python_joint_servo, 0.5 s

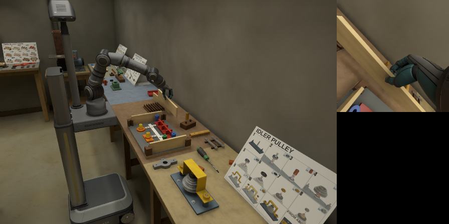R joints 63 21 40 99 7 32 -34, 517 -180 192, -1 0 -100, 100 2 -1, 7, tips 14 30 105, 18 50 105, 3 49 105. Torso joints 582. Base. Camera -86 -1513 765, 38 82 -42, 91 -41 2
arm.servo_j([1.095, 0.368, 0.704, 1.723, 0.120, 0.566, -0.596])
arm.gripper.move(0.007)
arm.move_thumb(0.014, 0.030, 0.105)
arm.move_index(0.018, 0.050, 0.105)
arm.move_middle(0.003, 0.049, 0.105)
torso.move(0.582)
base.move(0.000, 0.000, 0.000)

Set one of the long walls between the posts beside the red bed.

arm.servo_j([1.210, 0.593, 0.650, 1.410, 0.108, 0.750, -0.806])
arm.gripper.move(0.000)
arm.move_thumb(0.014, 0.046, 0.099)
arm.move_index(0.017, 0.041, 0.101)
arm.move_middle(0.004, 0.040, 0.101)
